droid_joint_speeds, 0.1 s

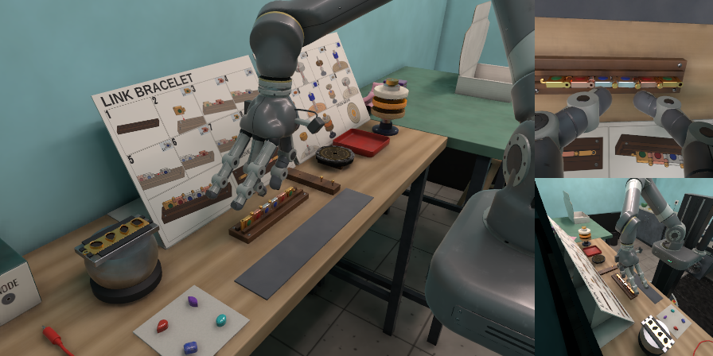R joints 61 47 83 120 -68 72 -63, 503 53 85, 0 10 -99, 1 99 10, 20, tips 0 -24 177, 30 125 157, 0 20 178, -30 124 158. Torso joints 705. Camera 79 600 473, 54 -69 -48, -79 -61 0

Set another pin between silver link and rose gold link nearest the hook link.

[0.54, 0.07, 0.00, 0.07, -0.08, 0.03, -0.39, 0.88, 0.000, 0.000, 0.000, 0.000, 0.000, 0.000, 0.000, 0.000, 0.000, 0.000, 0.000, 0.000, 0.003]
